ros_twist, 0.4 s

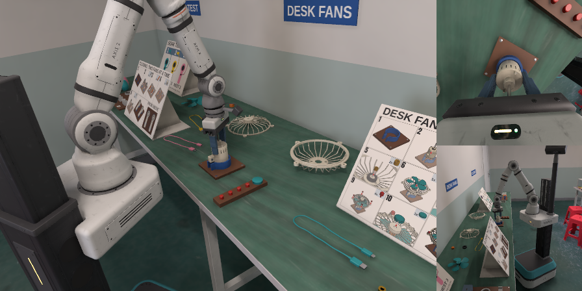R 404 -172 82, 1 0 -100, -100 -5 -1, 54. Base. Camera -437 -687 603, 75 46 -46, 47 -87 -11

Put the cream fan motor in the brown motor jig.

twist: {linear: {x: 0.001, y: 0.000, z: -0.023}, angular: {x: 0.00, y: 0.00, z: 0.00}}
gripper: {position: 0.041}
cmd_vel: {linear: {x: 0.000, y: 0.000}, angular: {z: 0.000}}
